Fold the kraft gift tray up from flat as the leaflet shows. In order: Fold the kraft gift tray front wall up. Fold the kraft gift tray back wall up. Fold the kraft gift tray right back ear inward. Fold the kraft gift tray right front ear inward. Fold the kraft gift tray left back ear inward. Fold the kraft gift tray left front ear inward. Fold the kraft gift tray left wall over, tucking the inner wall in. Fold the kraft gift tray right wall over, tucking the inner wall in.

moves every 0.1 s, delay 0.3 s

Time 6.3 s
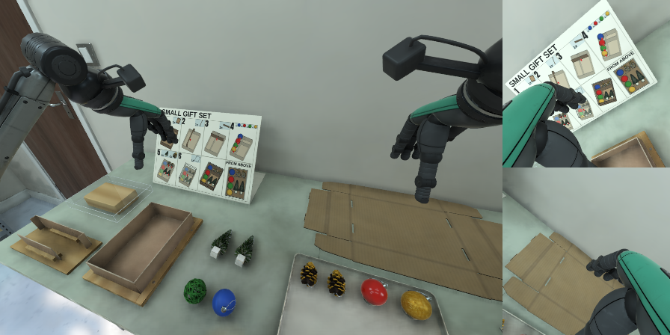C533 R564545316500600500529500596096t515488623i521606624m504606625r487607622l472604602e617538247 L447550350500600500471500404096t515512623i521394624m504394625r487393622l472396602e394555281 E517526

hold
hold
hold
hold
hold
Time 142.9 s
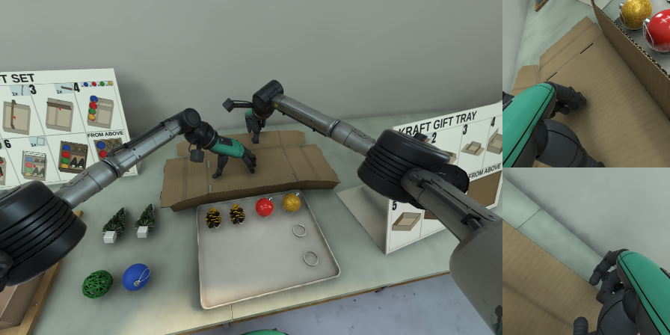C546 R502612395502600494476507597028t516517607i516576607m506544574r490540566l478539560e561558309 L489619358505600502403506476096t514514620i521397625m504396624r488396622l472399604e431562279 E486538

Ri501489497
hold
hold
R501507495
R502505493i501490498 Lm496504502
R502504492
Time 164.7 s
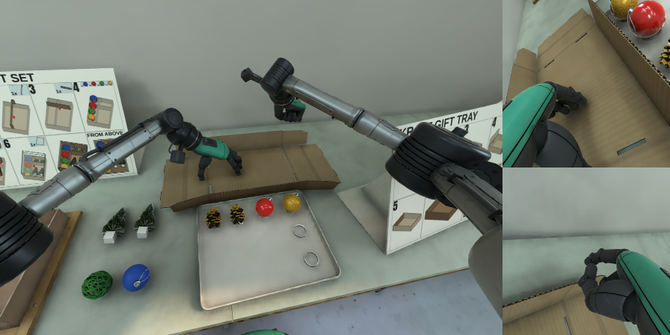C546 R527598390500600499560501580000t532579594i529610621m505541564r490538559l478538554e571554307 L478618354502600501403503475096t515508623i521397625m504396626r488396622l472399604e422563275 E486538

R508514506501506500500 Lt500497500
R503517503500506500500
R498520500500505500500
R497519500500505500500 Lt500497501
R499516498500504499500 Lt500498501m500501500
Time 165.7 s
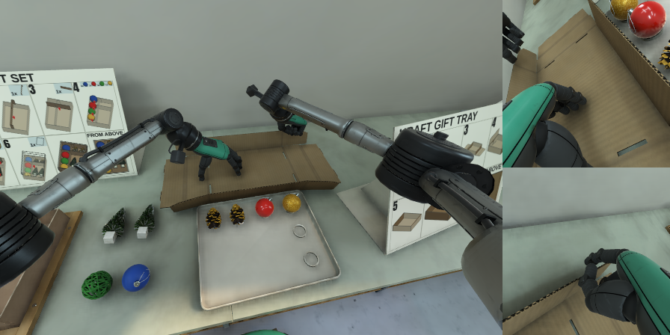C546 R532610390501600500573499568000t532579594i529610621m505541564r490538559l478538554e570556307 L478619354502600500403502475096t515509623i521397625m504397625r488396622l472399604e422563275 E486538

R499501482499503500500
R497501482
R495501483499500500500 Lm499500501
R492501485499498500500e506498499
R489501486499497500500i499498501e504493501
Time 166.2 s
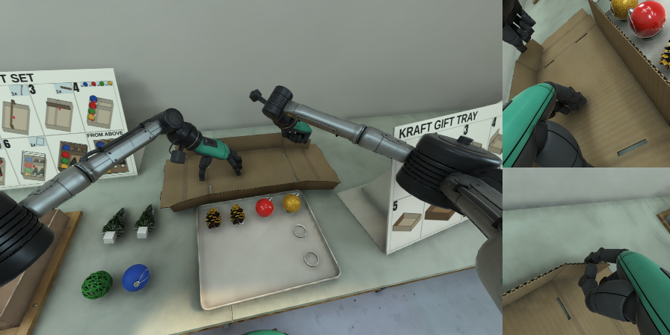C546 R533610380500600500577499564000t532579594i529611621m505541564r490538559l478538554e577558305 L478619354502600500403502475096t515508624i521397625m504396625r488396622l472399604e422563275 E486538

R487501487499496500500i499498501
R485501489499494500500 Lm500499501
R484501491500491500500i499498501
R484501493500490500500
R485501497499490500500i500498501
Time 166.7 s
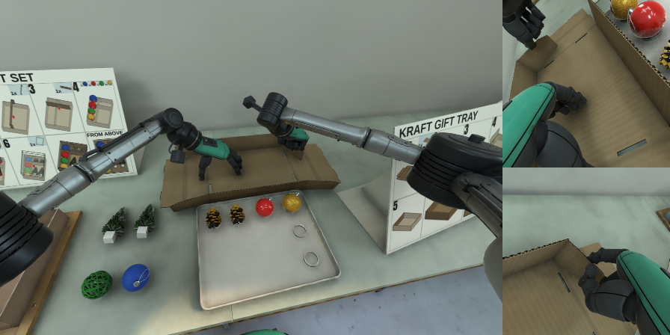C546 R528610371501600500573500568000t532579594i528611621m505541564r490538559l478538554e579556304 L478618354502600501403502475096t515508624i521397625m504396625r488396622l472399604e422563275 E486538

R487500501499492500500 Lt501498500
R491500503500494500500i501498501
R495500503500496501500
Ri501499500
Ri501500500
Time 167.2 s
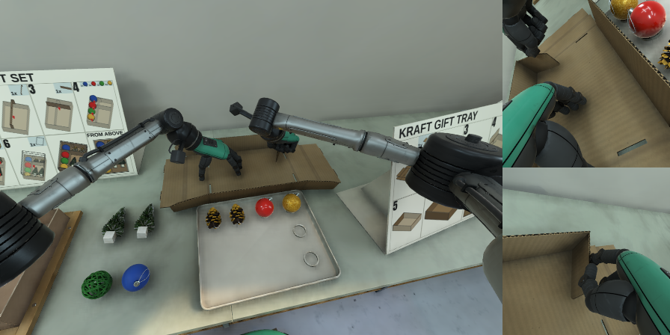C546 R520610368501600500562500579000t532579594i527609622m505541564r490538559l478538554e578556305 L478618354502600501403502475096t515508623i521397625m504396625r488396622l472399604e422563275 E486538

R500501501
hold
Ri501500499
hold
R497502502500498500500 Lm499500502
R495502502500497500500t501499500i501500500 Lt501497501
R494501503500497500500i501499500
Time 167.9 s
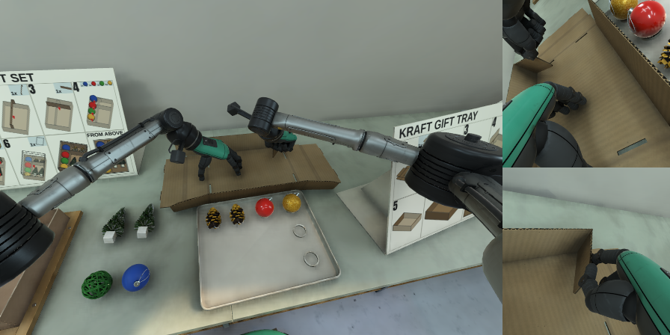C546 R519610369500600500559500581000t532579594i529609622m505541564r490538559l478538554e578556305 L478618354502600501403502475096t515508623i521397625m504396625r488396622l472399604e422563275 E486538

R494501503500496500500 Lm499500501
R495502503499496500500i501499501
R495502504499496500500i500498501 Lt501498500
R495502505500496500500i500499501
R496501506500496500500i500501500 Lm499500500
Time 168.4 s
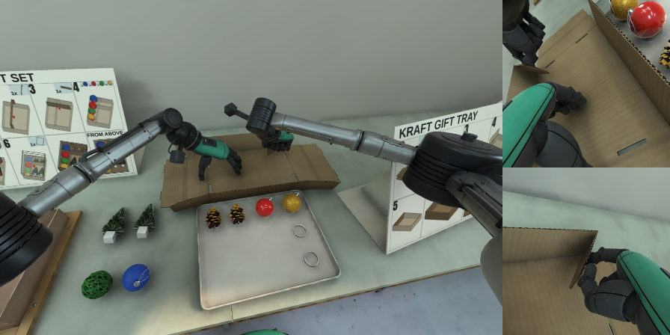C546 R516610370500600500554500584000t533578594i529609621m505541564r490538559l478538554e577556305 L478618354503600501403503475096t515508623i521397625m504396626r488396622l472399604e422563275 E486538

R497501506500496500500
R498501506500497500500i501502499
R498501506500497500500
R497501506 Lm500500501
R497501506500498500500i501502500
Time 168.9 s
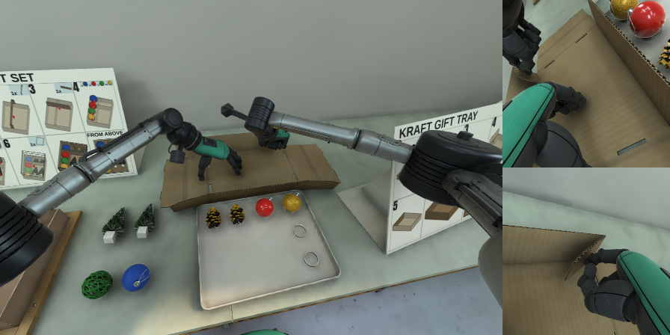C546 R514611372501600500548500588000t533578594i529609622m505541564r490538559l478538554e576556306 L478618354502600501403502475096t515508623i521397625m504396625r488396622l472399604e422563275 E486538

R497501507
R498501507500499500500i500501500
R498500507500499500500i500502499
R499500505
hold
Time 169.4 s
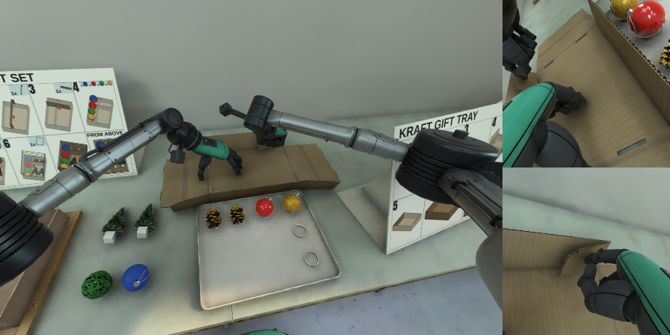C546 R513611374501600500545500589000t533578594i529611622m505541564r490538559l478538554e574555306 L478618354502600501403502475096t515508623i521397625m504396625r488396622l472399604e422563275 E486538

hold
Ri500501499
Lt500497501
Ri500499500
hold
hold
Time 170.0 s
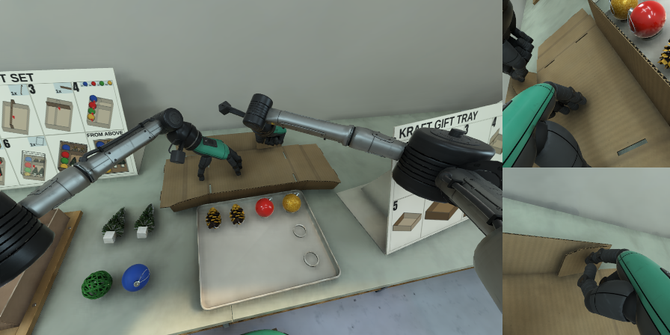C546 R512611376501600500545500589000t533578594i529612621m505541564r490538559l478538554e573555307 L478618354502600501403502475096t515508623i521397625m504396625r488396622l472399604e422563275 E486538

Ri501499501
hold
Ri500499500
Ri500499500
hold
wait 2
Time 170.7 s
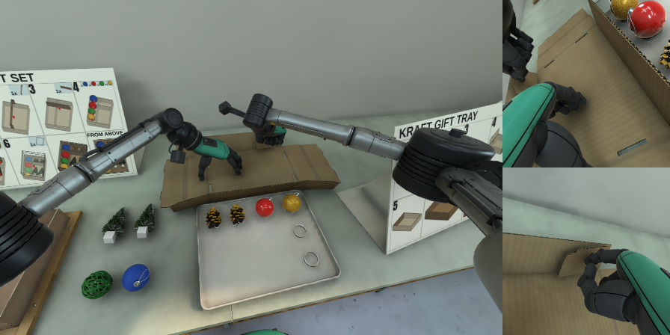C546 R512611376501600500545500589000t533578594i529610621m505541564r490538559l478538554e573555307 L478618354502600501403502475096t515508623i521397625m504396625r488396622l472399604e422563275 E486538

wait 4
Lm499501501
hold
hold
Ri500501500
hold
hold
Lt501498500
R500501502
R500501503500499501500 Lt501497501
R499500504
R500500504i501501499
R500499504 Lm500500501
hold
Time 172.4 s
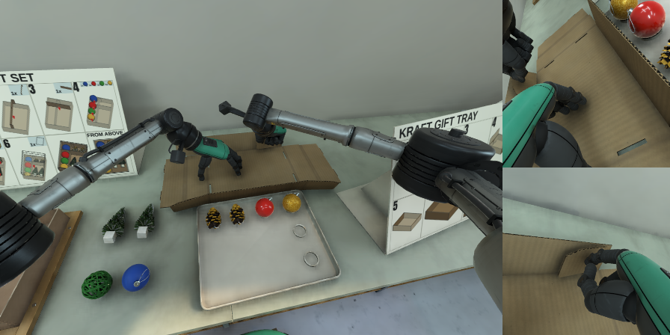C546 R512611376500600500544500590000t533578594i528610622m505541564r490538559l478538554e573555307 L478618354502600501403502475096t515508623i521397625m504396625r488396622l472399604e422563275 E486538

R499501502 Lt501498500
Lt501498500
hold
R500501501 Lt501497501
hold
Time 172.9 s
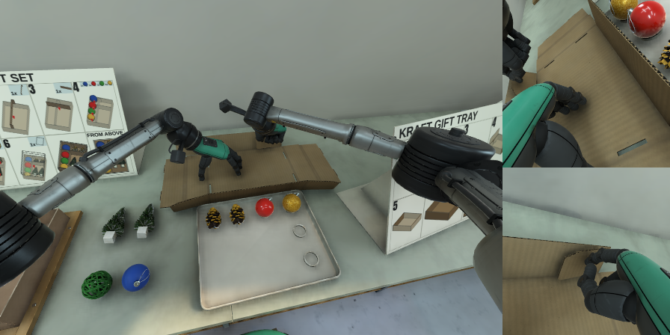C546 R512610377500600500544500590000t533578594i529610621m505541564r490538559l478538554e573555307 L478618354502600501403502475096t515508623i521397625m504396625r488396622l472399604e422563275 E486538

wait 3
Lt501498500
hold
Ri501501500
hold
hold
R501501498
R502500494500501500500
R505501488500503500500
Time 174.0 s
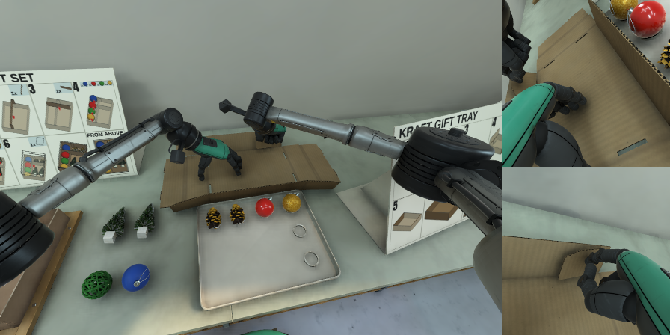C546 R512610377500600500544500590000t533578594i529610621m505541564r490538559l478538554e573555307 L478618354502600501403502475096t515508623i521397625m504396625r488396622l472399604e422563275 E486538

R509501483499505500500i500499500
R516502484499508500500
R523502488499511500500i499499500
R528497496499511500500
R529491504499509500500 Lm499501501
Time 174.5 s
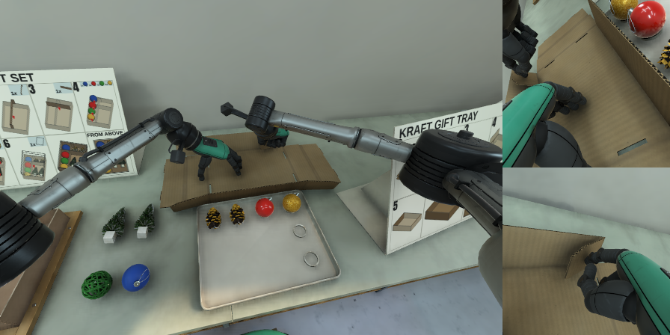C546 R514610372500600500548500588000t533578594i529611621m505541564r490538559l478538554e576555305 L478618354502600501403502475096t515508623i521397625m504396625r488396622l472399604e422563275 E486538

R522483510499506500500
R514478513500503500500
R508479512
R506483508500501499500
R507490499 Lm500501501
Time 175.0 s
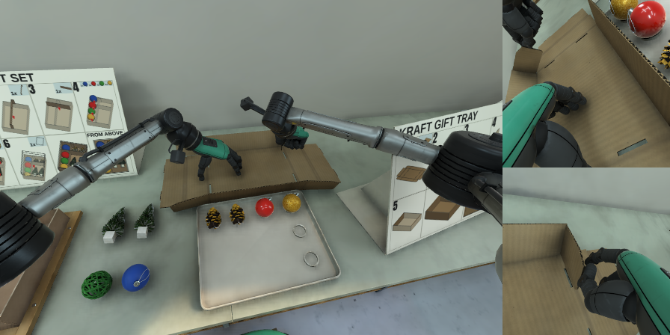C546 R528605371499600500562501578000t533578594i529610621m505541564r490538559l478538554e584552303 L478618354502600501403503475096t515508623i521397625m504396625r488396622l472399604e422563275 E486538

R510495489
R512498479499499500500
R513499472
R513500467500499500500 Lt500497500
R512501465500498500500
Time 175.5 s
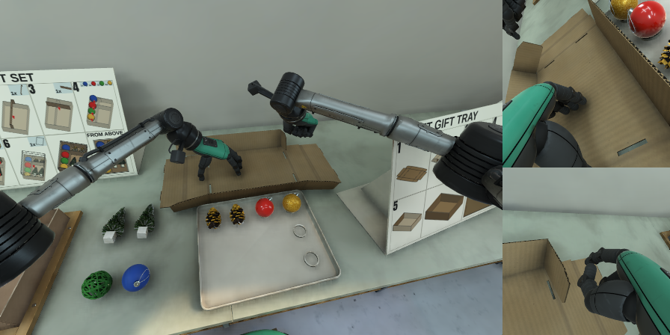C546 R533598370500600500563500578000t533578594i529610621m505541564r490538559l478538554e590550301 L478618354502600501403503475096t516508623i521397625m504396625r488396622l472399604e422563275 E486538

R511502463
R511501463499499500500
R510501465499498500500
R509501468
R509502468498498500500
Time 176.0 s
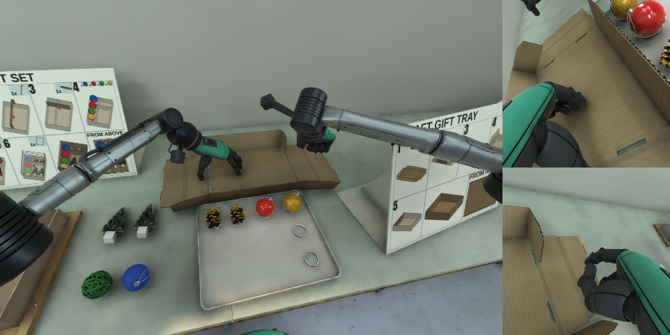C546 R539597353500600501561499579000t533578594i529610621m505541564r490538559l478538554e600549293 L478618354502600501403502475096t515508622i521397625m504396625r488396622l472399604e422563275 E486538

R509502466498498500500
R509503467499498500500
R508505469499498500500
R506506475499498500500 Lm499502502
R505507482
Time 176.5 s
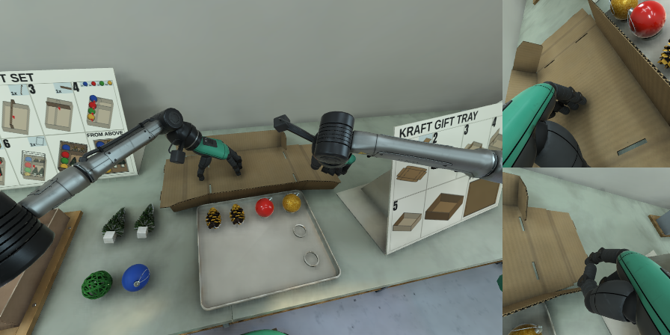C546 R545598332500600500558500581000t533578594i529610621m505541564r490538559l478538554e612546281 L478618354502600501403502475096t515508622i521397625m504396625r488396622l472399604e422563275 E486538

R503512489
R502518494 Lt500498501
R501517498
R500512500
R500507500 Lm500501501
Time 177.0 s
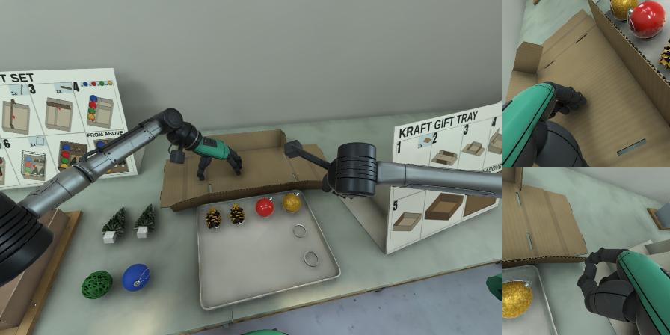C546 R548602321500600500556500583000t533578594i529610621m505541564r490538559l478538554e616545276 L478618354503600501403503475096t515508622i521397625m504396626r488396622l472399604e422563275 E486538

hold
Lm500501500
hold
hold
hold
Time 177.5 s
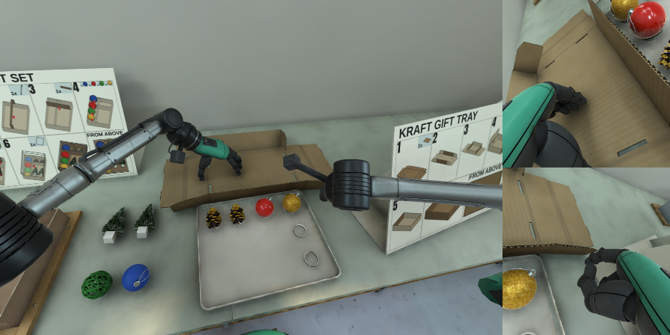C546 R548607320500600500556500583000t533578594i529610621m505541564r490538559l478538554e616546276 L478618354503600501403503475096t515508623i521397625m504397626r488396622l472399604e422563275 E486538

Lm500500501
R500499501
hold
hold
hold
hold
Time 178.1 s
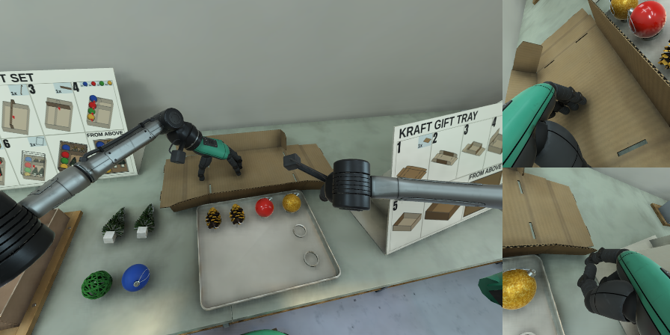C546 R548606320500600500556500583000t533578594i529610621m505541564r490538559l478538554e616546276 L478618354502600501403502475096t515508623i521397625m504396625r488396622l472399604e422563275 E486538

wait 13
Lm500500501
Lt501498500m500500502
hold
hold
hold
L499510499
hold
hold
hold
Lm499500500
hold
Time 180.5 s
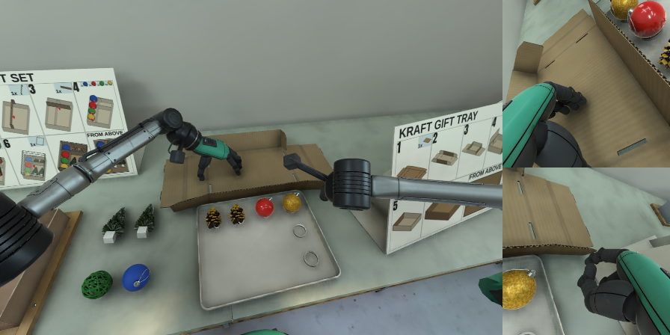C546 R548606320500600500556500583000t533578594i529610621m505541564r490538559l478538554e616546276 L478618354503600501403503475096t516508623i521397625m504396626r488396622l472399604e421563275 E486538

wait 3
R500503502 Lm500501501
R500505503
R500508504500499500500
R500509505
R500507509500500499500
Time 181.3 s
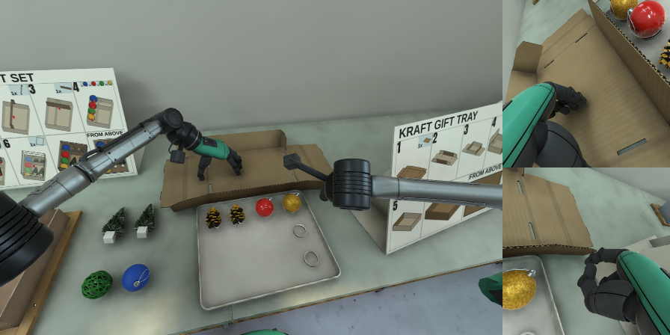C546 R548607320500600500556500583000t533578594i529610621m505541564r490538559l478538554e616546276 L478618354502600501403502475096t516508623i521397625m504396625r488396622l472399604e422563275 E486538

R500503514500501499500
R500501518500502500500
R499501519500503501500 Lm499501501
R498501519500503500500
R496501518500502500500
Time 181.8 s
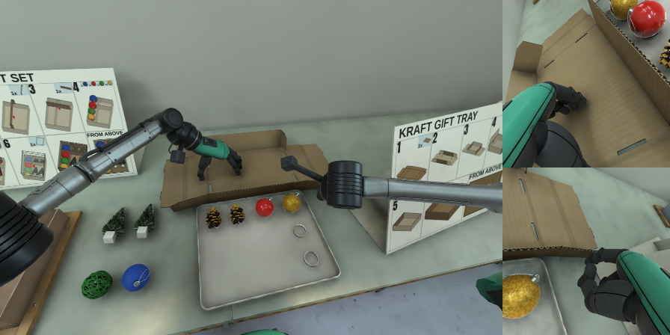C546 R548610325501600500557500582000t533578594i529610621m505541564r490538559l478538554e614548278 L478618354502600501403502475096t516508623i521397625m504396625r488396622l472399604e422563275 E486538

R494500517500502500500
R492500516500502500500e490502513
R491500516
R490501515500501500500i501500501 Lt501498501
R488501513500502500500i502500501
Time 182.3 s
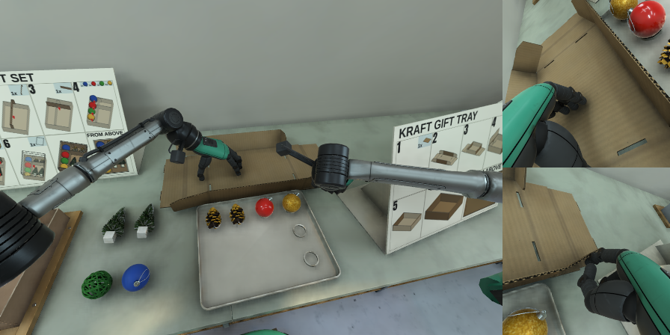C546 R546610334500600500561500580000t533578594i528609621m505541564r490538559l478538554e609550284 L478618354502600501403502475096t515508623i521397625m504396625r488396622l472399604e422563275 E486538

R486501511i502500500 Lm500502502
R484500509t499500500
R483500506500500500500
R483501503 Lt501498500m500501501
R483501501500499500500
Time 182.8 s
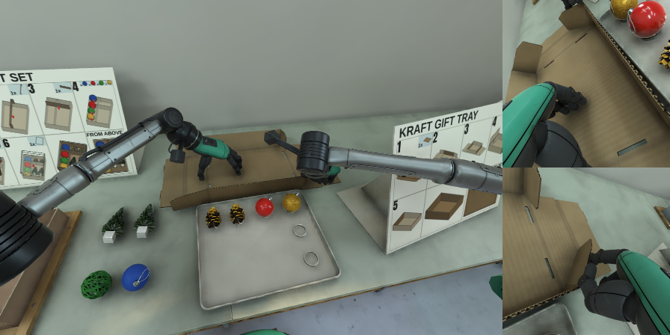C546 R540610340500600500563500578000t533578594i529610621m505541564r490538559l478538554e602552291 L478618354502600501403502475096t516508623i521397625m504396625r488396622l472399604e421563275 E486538

R483501499500498500500
R484501497500497500500
R485502494500496500500 Lm499501501
R486502491500496500500
R488502488499495500500i500499501
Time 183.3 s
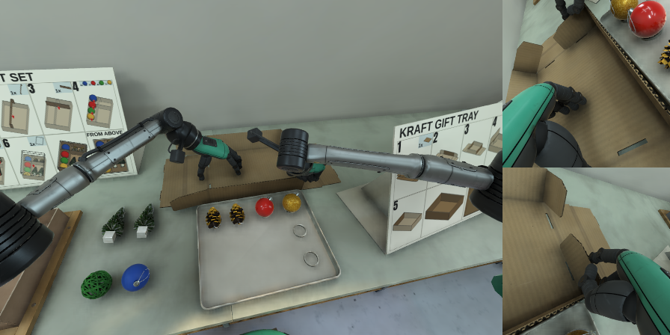C546 R530610340500600500562500579000t532578594i529611621m505541564r490538559l478538554e596555295 L478618354503600501403503475096t516508623i521397625m504396626r488396622l472399604e421563275 E486538

R491501487499495500500i500498501
R494500486500495500500
R495500486500495500500i500499500
R497501487
R498501489499498500500i499499500e501496500 Lm499501500
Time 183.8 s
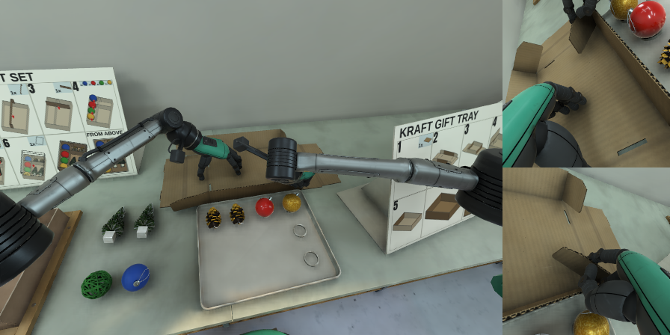C546 R524610334500600500555500584000t532578594i529610622m505541564r490538559l478538554e594556296 L478618354503600501403503475096t516508623i521397625m504396625r488396622l472399604e422563275 E486538

R498501492499498500500
R499500496e500493502
hold
R500500501 Lm500502501
R500501501500500500500
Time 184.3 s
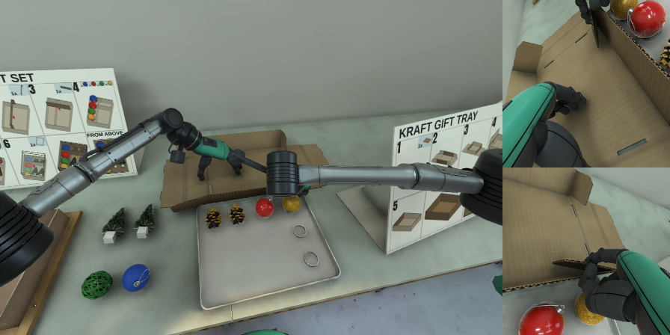C546 R523611328500600500550500586000t532578594i529610621m505541564r490538559l478538554e595555296 L478618354502600500403502475096t516508623i521397625m504396625r488396622l472399604e422563275 E486538

Lt502498501
Lm500502502
R500500501
hold
hold
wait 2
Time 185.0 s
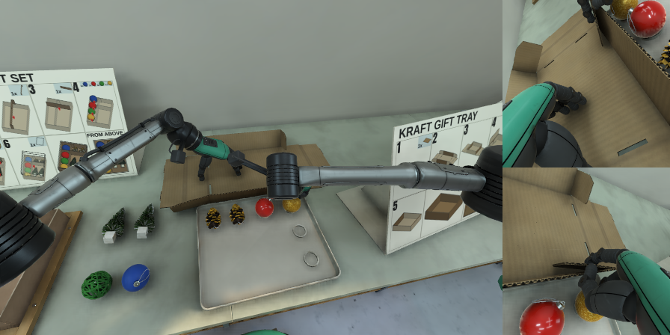C546 R523610327500600500550500587000t532578594i529610621m505541564r490538559l478538554e595554296 L478618354502600501403502475096t516508623i521397625m504396625r488396622l472399604e422563275 E486538

Lm499501501
Ri500500501
hold
hold
Ri500498500
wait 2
R500500503i500500499
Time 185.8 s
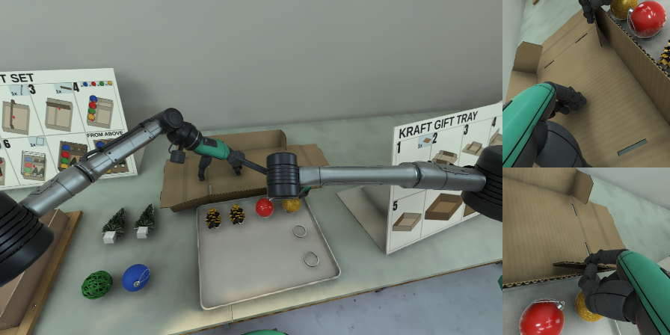C546 R523610328500600500550500587000t532578594i529610622m505541564r490538559l478538554e595554296 L478618354502600501403502475096t516508623i521397625m504396625r488396622l472399604e422563275 E486538

R501500506i500501500
R503499511
R506499516i500500501
R511500518500499500500
R516502518500497500500
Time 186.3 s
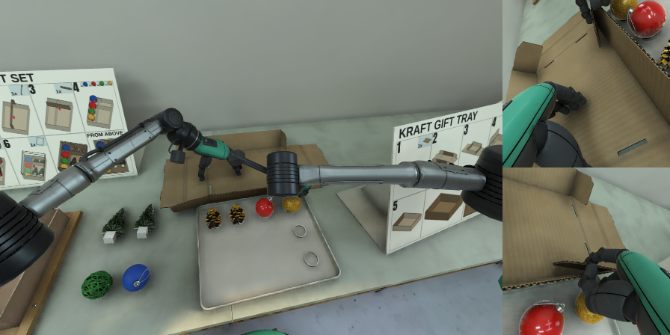C546 R523610329500600500550500587000t532578594i529610621m505541564r490538559l478538554e595554296 L478618354502600501403502475096t516508623i521397625m504396625r488396622l472399604e422563275 E486538

R520500514500496500500i500499500
R523496509500495501500
R523491505500494501500
R521487501500493500500
R517481498500491500500
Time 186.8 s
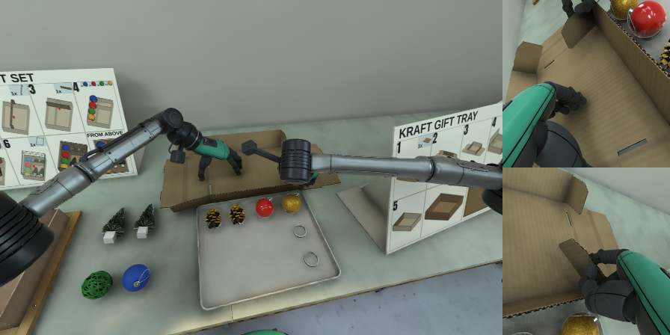C546 R531610337500600500546500589000t532578594i529610622m505541564r490538559l478538554e603550291 L478618354502600501403502475096t516508623i521397625m504396625r488396622l472399604e422563275 E486538

R514476496500490500500
R508481498500489500500
R501490502500489500500
R491496508499489500500
R483499514499489500500
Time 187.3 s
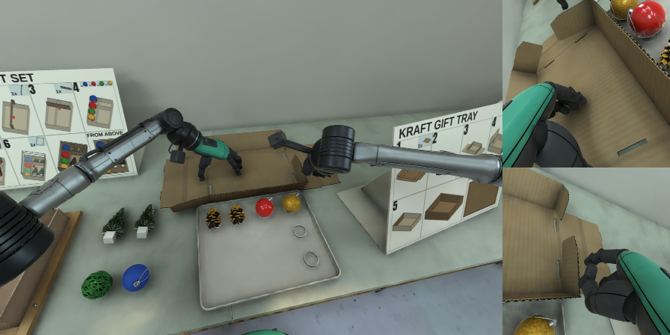C546 R541600336500600500531500595000t532578594i529610622m505541564r490538559l478538554e613543280 L478618354502600501403502475096t516508623i521397625m504396625r488396622l472399604e422563275 E486538

R477500518500489500500
R474500520500489500500
R473500518500489500500
R474501515500489500500 Lt502498500
R475506513501488500500
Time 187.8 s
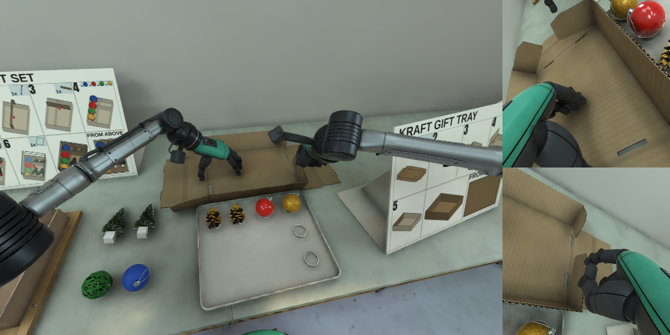C546 R533598342500600499510500599000t532578594i529610622m505541564r490538559l478538554e609544286 L478618354502600501403502475096t516508623i521397625m504396625r488396622l472399604e422563275 E486538

R476512511501487501500
R480517509500488501500
R484519507500490500500
R491522504500492500500
R497525502500494501500 Lt502498501
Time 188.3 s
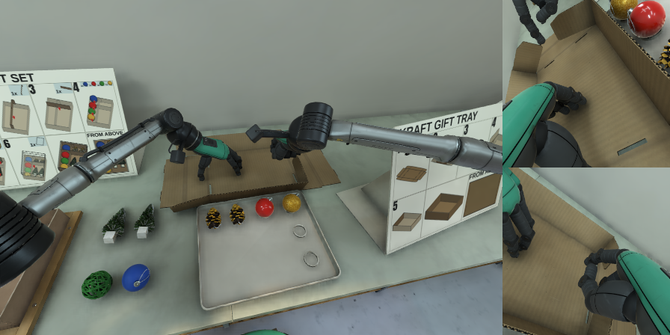C546 R519601349500600500487500599000t532578594i529610622m505541564r490538559l478538554e602548293 L478618354502600501403502475096t516508623i521397625m504396625r488396622l472399604e422563275 E486538

R501524501
R503522501500498500500e501503499
R502517501
R501511502
R500506501
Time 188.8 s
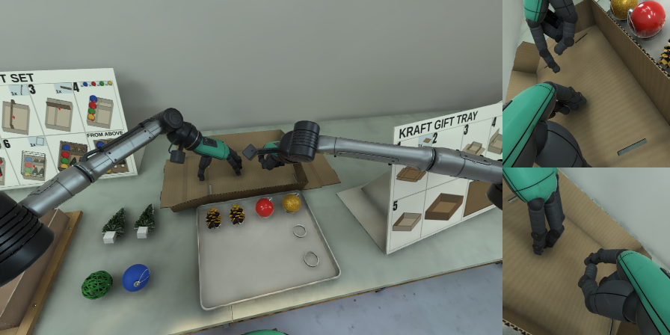C546 R516612350500600499477501597000t532578594i529610622m505541564r490538559l478538554e600551293 L478618354502600501403502475096t516508623i521397625m504396625r488396622l472399604e422563275 E486538

hold
R500501501
hold
hold
hold
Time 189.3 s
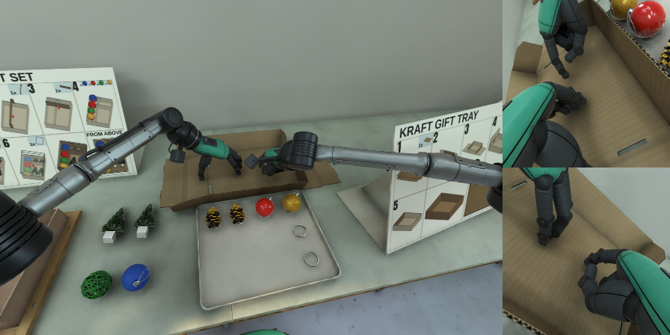C546 R517617350501600500476500597000t532578594i529610622m505541564r490538559l478538554e600551293 L478618354502600501403502475096t516508623i521397625m504396625r488396622l472399604e422563275 E486538

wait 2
R500504501
R500508501
R500510501
R500510501 Lt503498500
R500511501
hold
R501508501 Lm501501500
hold
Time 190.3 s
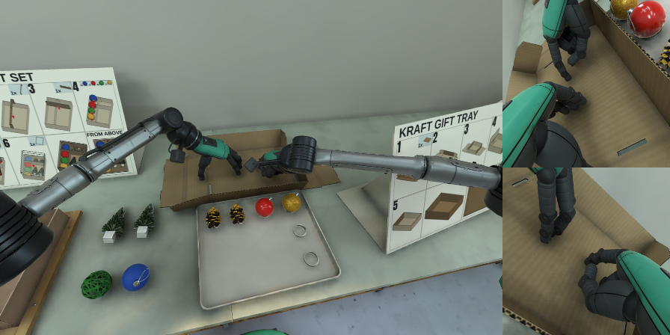C546 R516619350500600501476499597000t532578594i529610622m505541564r490538559l478538554e600552293 L478618354502600501403502475096t516508623i521397625m504396625r488396622l472399604e422563275 E486538

R501507501 L499511500
Lm501502501
hold
hold
Lt502498501
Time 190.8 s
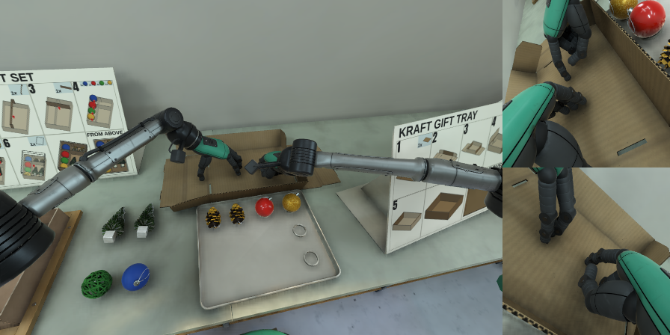C546 R516620350499600502476498597000t532578594i529610621m505541564r490538559l478538554e600553293 L478618355502600501403502475096t517508623i521397625m504396625r488396622l472399604e422563275 E486538

R501506501 L498510499
L498507499t501498501m501502502
L498502499
Ri500499500 L498493499499500502500t501499500
L497484499500499502500t499501500
L497476501500498501500t498503500m500500499
L495474503500496500500t498503500m499499499
L492475504500492500500t498502500
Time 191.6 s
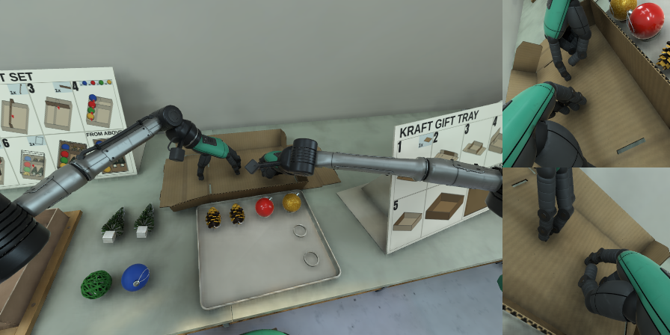C546 R517620350499600502476498597000t532578594i529610621m505541564r490538559l478538554e600553292 L477616354500600500403500474094t518506623i521397625m505398626r488396622l472399604e421562275 E486538

Ri500499501 L488477505499488500500e485488497
L484479506499485500500m500499500
L482483506500483500500
R500506501 L481489507500483500500
L481495508500484500500
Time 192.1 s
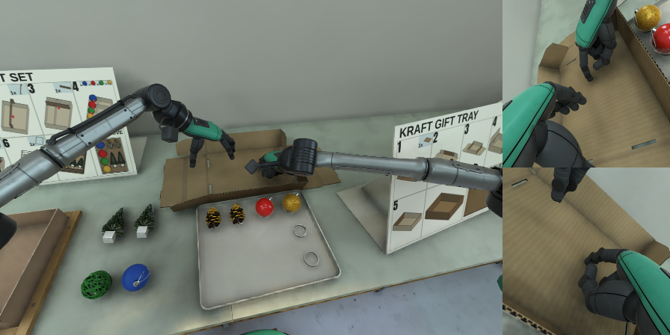C546 R517620350499600502475498597000t532578594i529610621m505541564r490538559l478538554e600553292 L472601355500600500410500457096t515510623i521397625m504397626r488396622l472399604e412556273 E486538

L481499509500485500500
R501506500 L480500510500486499500
L480500510500486500500
L480501510500485500500
L479501512500485500500
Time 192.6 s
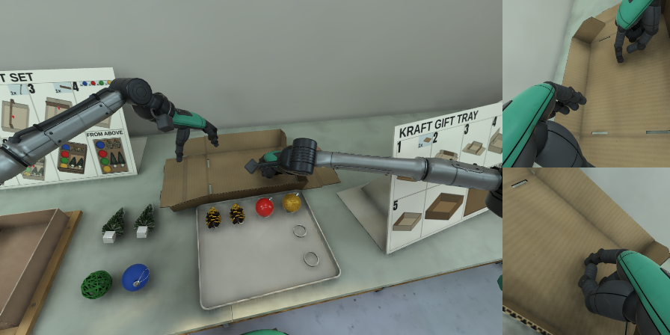C546 R516620350499600502476498597000t532578594i529609622m505541564r490538559l478538554e600553293 L461598359500600501426501432096t515510623i521397625m504396626r488396622l472399604e406554270 E486538

L479501513500485500500e497494499
L481501513500487500500
L484500511500489500500
Ri500500499 L489501508500492501500
L493500506500495501500
